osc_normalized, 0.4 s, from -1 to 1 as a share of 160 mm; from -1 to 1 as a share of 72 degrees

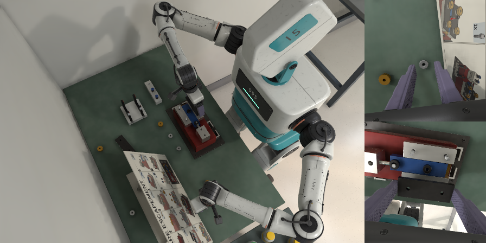R 286 -168 964, -16 0 -99, -2 -100 0, 104. L 461 217 866, 0 0 -100, 100 -3 0, 36. Base. Camera 633 356 2118, -20 -37 -91, -87 50 -1

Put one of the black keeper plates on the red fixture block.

[-0.005, 0.000, -0.032, 0.000, 0.000, 0.000, -0.48, 0.000, 0.000, 0.000, 0.000, 0.000, 0.000, 0.44, 0.000, 0.000, 0.000]
